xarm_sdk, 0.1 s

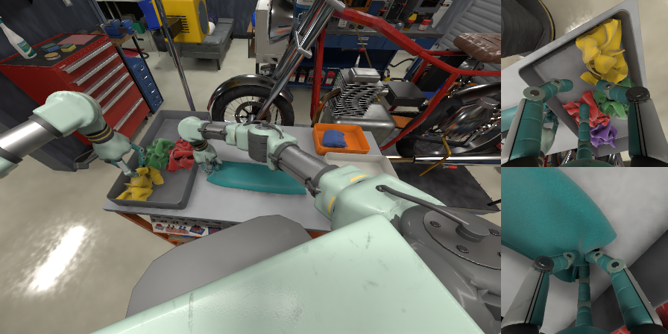R 573 -12 900, -5 -11 -99, 42 90 -12, 11, tips 0 -17 148, 9 4 149, -13 7 149. L 558 246 1050, 0 0 -100, 34 94 0, 42, tips 0 29 147, 25 -14 147, -25 -15 147. Base. Head -20 54. Camera 96 -23 1529, 55 -20 -81, -34 -94 0
right.set_servo_cartesian([572.7, -11.9, 900.2, -172.9, 0.1, 154.9])
right.set_gripper_position(69)
right.move_thumb(0.0, -16.7, 147.7)
right.move_index(8.9, 4.2, 148.7)
right.move_middle(-12.9, 7.0, 149.1)
left.set_servo_cartesian([557.8, 246.2, 1049.7, 180.0, 0.2, 159.8])
left.set_gripper_position(251)
left.move_thumb(0.0, 29.0, 146.6)
left.move_index(25.3, -14.3, 146.5)
left.move_middle(-24.7, -14.7, 146.7)
base.move(0.0, 0.0, 0.0)
head.move(-20.0, 54.0)

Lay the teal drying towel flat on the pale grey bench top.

right.set_servo_cartesian([572.4, -12.9, 898.3, -172.9, 0.1, 154.9])
right.set_gripper_position(0)
right.move_thumb(0.0, -9.7, 144.7)
right.move_index(1.0, 0.4, 143.7)
right.move_middle(-4.1, 2.2, 144.1)
left.set_servo_cartesian([558.0, 246.3, 1049.6, 180.0, 0.2, 159.8])
left.set_gripper_position(249)
left.move_thumb(0.0, 28.8, 146.5)
left.move_index(25.9, -14.3, 147.0)
left.move_middle(-24.5, -14.7, 146.7)
